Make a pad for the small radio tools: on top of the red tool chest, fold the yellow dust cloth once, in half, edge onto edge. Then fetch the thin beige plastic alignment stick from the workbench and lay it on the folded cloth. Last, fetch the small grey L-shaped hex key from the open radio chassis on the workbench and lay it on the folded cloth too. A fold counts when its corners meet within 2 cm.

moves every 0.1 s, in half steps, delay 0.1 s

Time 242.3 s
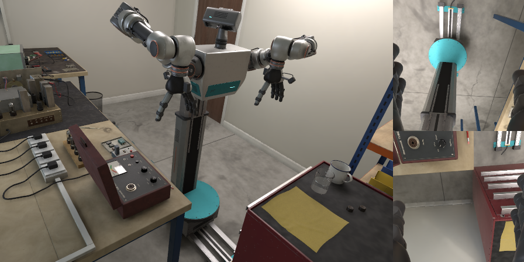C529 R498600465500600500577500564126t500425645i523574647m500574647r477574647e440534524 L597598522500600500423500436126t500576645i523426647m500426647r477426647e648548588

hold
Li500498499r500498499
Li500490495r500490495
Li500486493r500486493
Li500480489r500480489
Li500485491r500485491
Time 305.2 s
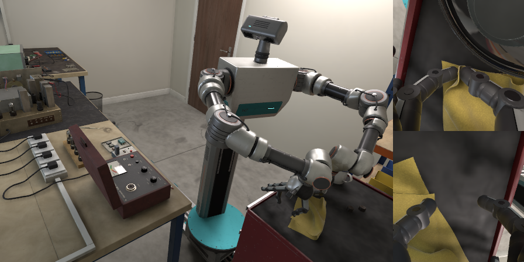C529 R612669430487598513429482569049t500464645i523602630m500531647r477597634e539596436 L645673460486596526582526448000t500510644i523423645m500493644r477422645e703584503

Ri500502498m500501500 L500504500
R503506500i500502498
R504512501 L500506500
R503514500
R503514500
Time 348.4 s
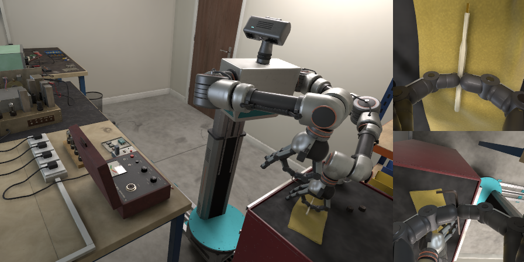C529 R588607397490599507417488554000t500490629i523582643m500505630r477587641e524564435 L640676440490599507581512443000t500511629i523418643m500494630r477415642e694591497

hold
hold
hold
L500500503
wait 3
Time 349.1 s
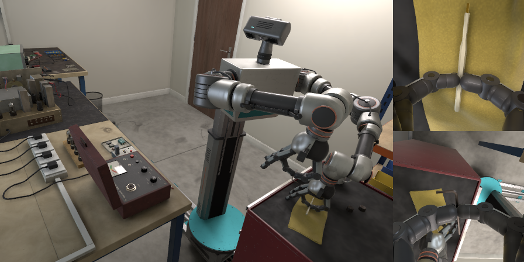C529 R588607397490599507417488554000t500490629i523582643m500505630r477587641e524564435 L640676440490599507581512443000t500511629i523418643m500494630r477415642e694590497

Lt500499499m500503498
Lt500501500m500501500
Lm500499500
Lt500502500m500498500
Lt500502500m500497500
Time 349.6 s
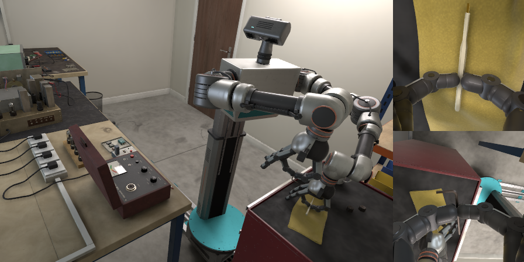C529 R588607397490599507417488554000t500490629i523582643m500505630r477587641e524564435 L640676440490599507581512443001t500512629i523418643m500493631r477415642e694590497

Lt500503500i500499499m500496500r500499499
Lt500508500i500490494m500490500r500491494
Lt500506500i500487492r500488492
Li500488492r500488491
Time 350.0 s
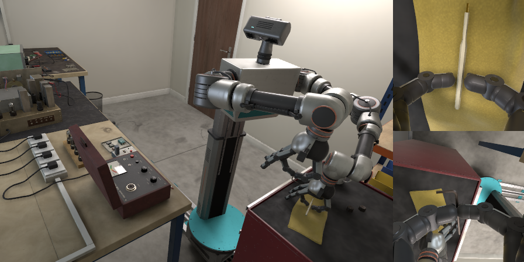C529 R588607397490599507417488554000t500490629i523582643m500505630r477587641e524564435 L640676440490599507581512443012t500517629i523413640m500487630r477410639e694590497

Li500490493r500491493
Li500493495r500494495
Li500494496r500496496
L500492500i500497497e501486498
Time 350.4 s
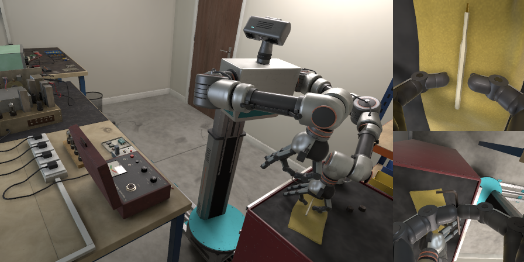C529 R588607397490599507417488554000t500490629i523582643m500505630r477587641e524564435 L640676440490599507581512443019t500519629i523400631m500482631r477399630e694590497

L500480500r500498498
L500466500t500505500i500498498m500495500
L502454501t500511501i500498498m500489500
L500438500t500514502m500486502
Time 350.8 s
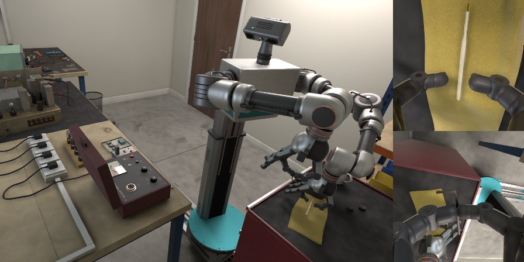C529 R588607397490599507417488554000t500490629i523582643m500505630r477587641e524565435 L640671440490599507582512443024t500522629i523401632m500480631r477400632e694587498

L500422500i500496496m500489501
R505506504 L502410507500500500500i500496496r500497497
R515520510 L505408519
R532538518 L512416536t500502500m500499500
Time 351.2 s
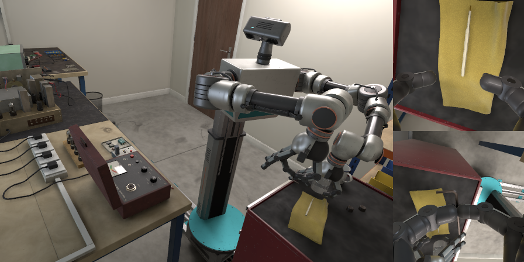C529 R589609398490599507417488554000t500490629i523582643m500505630r477587641e524565435 L641651442490599506582512443049t500534630i523401632m500467632r477400631e698574501

R547556528500502500500 L517426555
R558566534 L522436569
R561574536500502500500 L525444577
R562576537 L525450577
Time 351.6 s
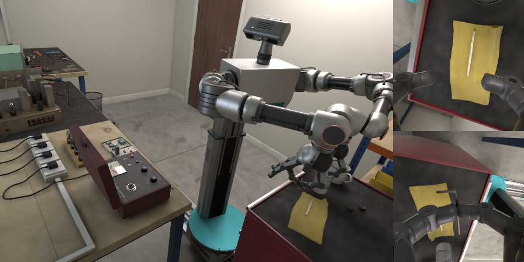C529 R601624404489599507417488555000t500490629i523582643m500505630r477587641e531572433 L645636456490599506582511443049t500534630i523401633m500467632r477400631e709563511

R561576536500502500500 L524454573
R561576536 L518462561
R561578536501502498500 L513474544
R555580531 L508484525
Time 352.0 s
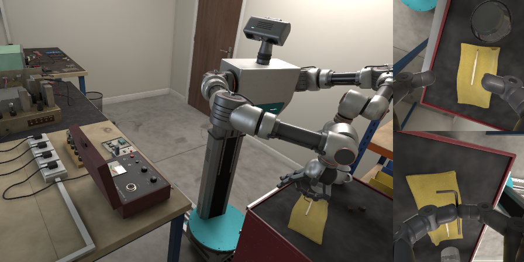C529 R615641413489599507418487556000t500490629i523582643m500505630r477587641e542580432 L650627470490599506582511443050t500534630i523401633m500467632r477400631e717558521

R542582524500502497500 L502494510
R529584515e527532501
R515584510e520536501
R508580506
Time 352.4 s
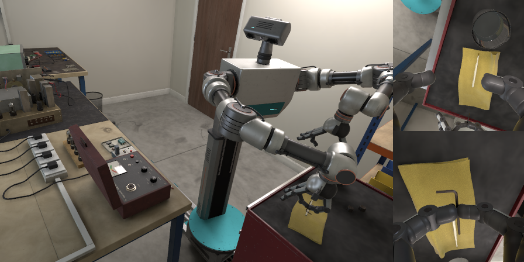C529 R622659416490599507419488557000t500490629i523582643m500505630r477587641e548588432 L650626471490599507582512443050t500534630i523401633m500467632r477400631e717557522

R502578501
R500566500
R500546500
R500530500
